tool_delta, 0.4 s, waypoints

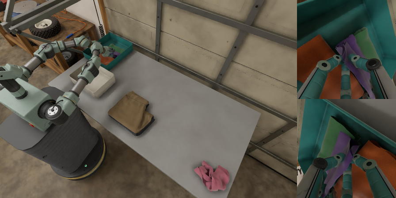R -351 1063 1231, 30 75 59, -49 65 -58, 0, tips 0 -11 148, 5 5 147, -4 5 148. L -461 1065 1308, 40 75 53, 45 -66 60, 0, tips 0 12 148, 5 -5 148, -4 -5 148. Base. Camera 1959, 0 83 56, 100 0 0

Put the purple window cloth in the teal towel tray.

R500514499494501500499t500513493i488490492m512490491 L500487499506500500499t500486493i486510490m514511490 B501500500
